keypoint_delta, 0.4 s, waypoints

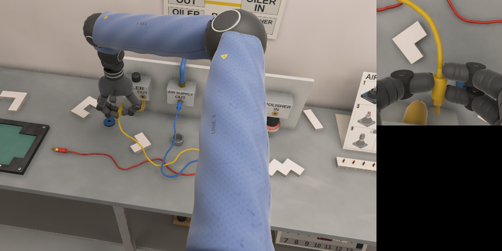R -211 859 810, -1 100 -1, -100 -1 3, 8, tips 0 -16 157, 15 12 159, -15 17 160. Base. Camera 1883, 3 75 66, 100 -3 0

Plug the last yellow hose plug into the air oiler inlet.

R505511536493499501509500504t500521487i500482490m500481490 B500500500
